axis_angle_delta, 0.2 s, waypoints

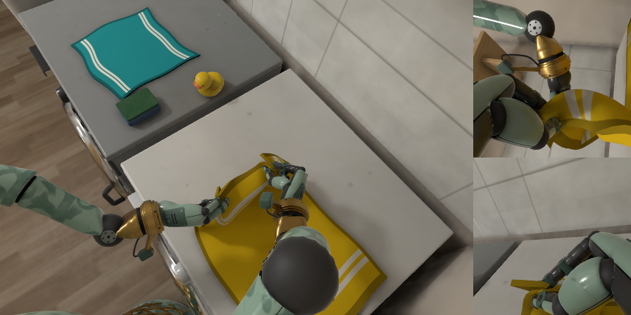R 482 -267 113, 64 60 -49, 68 -73 -1, 0, tips 12 24 104, 16 34 102, 5 38 53. L 383 -167 114, 68 -52 -52, 13 78 -61, 0, tips 14 -46 99, 13 -56 105, 5 -38 53. Camera 191 -200 710, 44 2 -90, 15 -99 6

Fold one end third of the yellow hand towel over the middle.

right position: 0.6 0.4 0.8; rotation: 0.15 -0.93 0.34 1.4; thumb: 0.6 3.4 -1.6; index: 0.7 -2.7 -2.2; middle: 0.0 0.0 0.0
left position: 0.5 0.5 0.8; rotation: -0.17 -0.82 -0.54 9.2; thumb: 0.4 -2.0 -1.3; index: 0.5 3.2 -1.7; middle: 0.0 0.0 0.0
